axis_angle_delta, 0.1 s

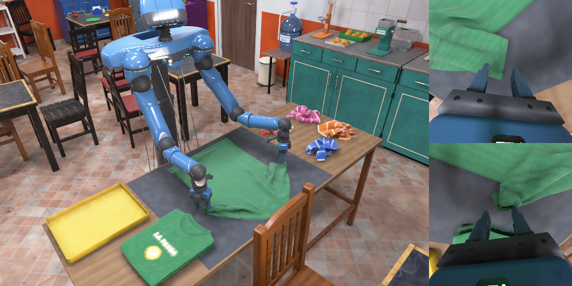R 644 -273 844, 4 3 -100, 87 50 5, 47. L 642 310 844, 4 -4 -100, -68 73 -5, 48. Base. Camera 1566 -929 1981, -65 52 -56, 65 76 -3

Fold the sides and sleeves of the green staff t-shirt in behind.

right position: 0.0 0.0 -2.0; rotation: -0.41 -0.56 0.72 0.5; gripper: 4.2
left position: 0.0 0.0 -2.0; rotation: 0.71 0.63 -0.31 0.1
base: 0.0 0.0 0.0
